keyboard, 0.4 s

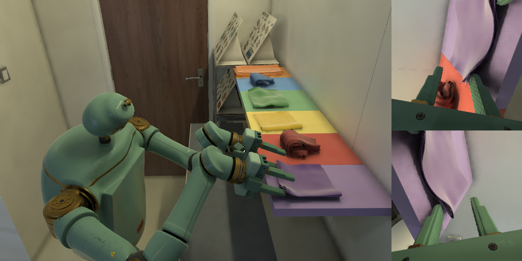R 217 498 588, 94 33 -3, 33 -94 -1, 43. L 225 495 701, 94 34 -11, -33 94 3, 43. Base. Camera 1767, -2 49 87, 100 3 0

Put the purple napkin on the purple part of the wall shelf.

R> a23 w1 j3 z4 L> a23 f1 j3 z4
